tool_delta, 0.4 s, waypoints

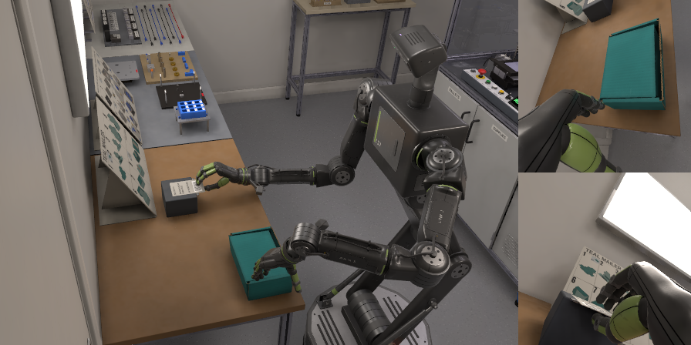R -156 1198 1522, -85 42 -30, -45 -89 1, 13, tips 16 32 124, 21 60 125, 4 59 125, -12 57 122, -28 58 110. L 103 1129 1024, 13 99 -10, 77 -16 -61, 96, tips 15 12 123, 21 -104 125, 4 -106 125, -12 -107 122, -28 -104 102. Base. Camera 1278, 2 60 80, 100 -4 0

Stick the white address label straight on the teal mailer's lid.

R500500500500500500489t499504500i500494500m500492500r500496500l500496500 L500500500500500500499t500500500i500499500m500501500l500500500 B500500500
